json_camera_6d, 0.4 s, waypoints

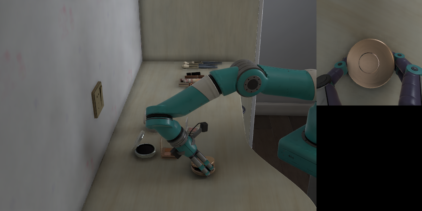R 136 179 1228, 59 64 50, 37 34 -87, 58, tips 0 -38 122, 10 32 123, -10 39 123. Camera 750, -4 -89 -46
{"arm": {"position": [0.136, 0.179, 1.228], "rotation": [0.721, -0.692, 0.036, 0.368, 0.338, -0.866], "gripper": 0.058, "thumb": [0.000, -0.038, 0.122], "index": [0.010, 0.032, 0.123], "middle": [-0.010, 0.039, 0.123]}}

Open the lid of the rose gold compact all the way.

{"arm": {"position": [0.137, 0.175, 1.226], "rotation": [0.724, -0.689, 0.040, 0.370, 0.339, -0.865], "gripper": 0.066, "thumb": [0.000, -0.042, 0.122], "index": [0.010, 0.036, 0.123], "middle": [-0.010, 0.043, 0.123]}}
